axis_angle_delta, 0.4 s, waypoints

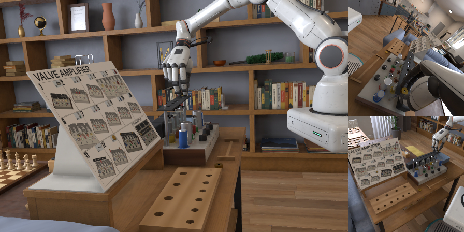R 503 -404 991, 0 0 -100, 46 89 0, 16, tips 21 47 176, 33 85 178, 8 85 177, -14 57 83, -30 58 75. Base. Camera 699 1028 1178, -10 -98 -20, -99 12 -6

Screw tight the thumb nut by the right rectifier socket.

position: 0.0 0.1 0.1; rotation: 0.00 -0.01 -1.00 19.7; gripper: 0.1; thumb: 0.3 2.8 -1.0; index: -0.2 -1.3 -0.5; middle: 0.0 -1.2 -0.5; ring: -0.1 0.2 -0.4; little: 0.0 0.1 -0.3
